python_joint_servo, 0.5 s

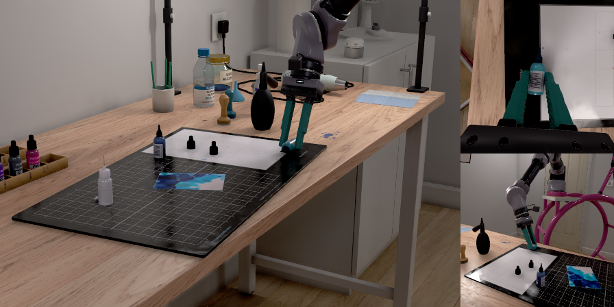R joints -67 74 -21 68 47 60 43, 544 556 789, -30 29 -91, 69 72 0, 24. Camera -915 1070 1249, 92 -24 -30, -25 -97 1
arm.servo_j([-1.165, 1.297, -0.364, 1.193, 0.816, 1.045, 0.746])
arm.gripper.move(0.024)

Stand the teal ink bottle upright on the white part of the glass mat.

arm.servo_j([-1.185, 1.304, -0.383, 1.186, 0.804, 1.035, 0.775])
arm.gripper.move(0.040)
